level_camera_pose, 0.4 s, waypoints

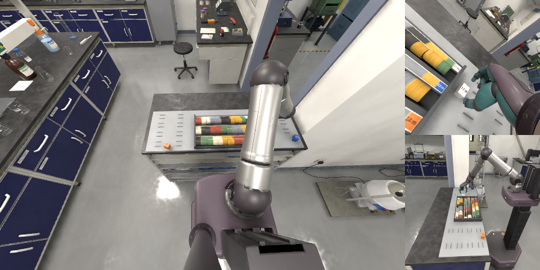R 382 720 552, 0 100 0, -16 0 99, 31, tips 15 15 124, 15 79 125, 6 44 74, -10 40 66, -22 39 59. Base. Camera 798, 0 86 51, 100 0 0
R595680388500600500484500599031t500500500i500500500m500500500r500500500l500500500 B500500500

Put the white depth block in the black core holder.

R594684388499600501503500600026t500503500i500497500r500500501
